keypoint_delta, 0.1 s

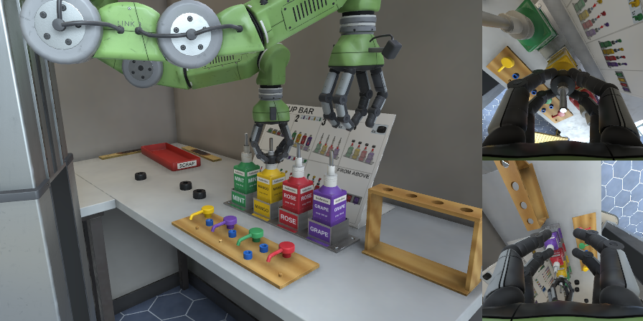R 200 120 692, 0 100 0, -88 0 -48, 32, tips 18 -24 146, 18 24 146, -18 24 146, -18 -24 147. L 70 257 963, 0 100 0, 100 0 6, 15, tips 19 15 145, 18 -15 145, -18 -15 145, -18 16 145. Base. Camera 1220, -1 27 96, 100 3 0

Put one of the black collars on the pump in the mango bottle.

R500500500504500502496500498t500500500i500501500m500500500r500500500 L500502500484499489516499510t498486494i503521490m503520491r503478490 B500500500
